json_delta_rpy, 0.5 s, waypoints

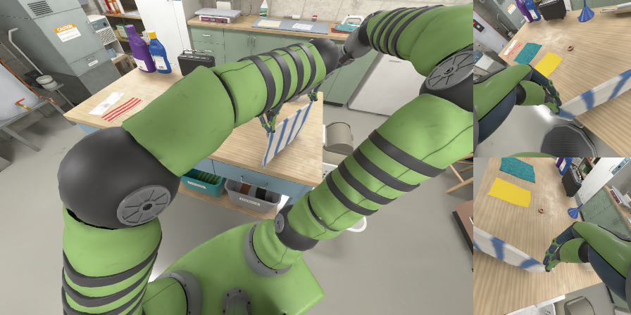R 422 -589 235, -12 -4 -99, 96 27 -13, 0, tips 13 35 146, 24 42 143, 5 45 144. L 350 -327 233, -12 -4 -99, -96 -26 13, 0, tips 15 -34 146, 26 -44 143, 7 -45 145. Camera 37 -36 608, 54 -27 -80, -45 -89 0

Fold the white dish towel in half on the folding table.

{"right": {"position": {"x": 1.4, "y": 1.9, "z": -0.3}, "rotation": {"roll": 0.4, "pitch": 0.1, "yaw": 0.9}, "thumb": {"thumb_x": 3.8, "thumb_y": 26.1, "thumb_z": -4.1}, "index": {"index_x": -5.1, "index_y": -13.6, "index_z": -7.4}, "middle": {"middle_x": -0.1, "middle_y": -9.7, "middle_z": -5.1}}, "left": {"position": {"x": -3.6, "y": 1.2, "z": 1.4}, "rotation": {"roll": 0.6, "pitch": 0.4, "yaw": 1.1}, "thumb": {"thumb_x": 1.9, "thumb_y": -26.7, "thumb_z": -4.2}, "index": {"index_x": -6.2, "index_y": 13.5, "index_z": -7.3}, "middle": {"middle_x": -1.2, "middle_y": 11.1, "middle_z": -6.2}}}
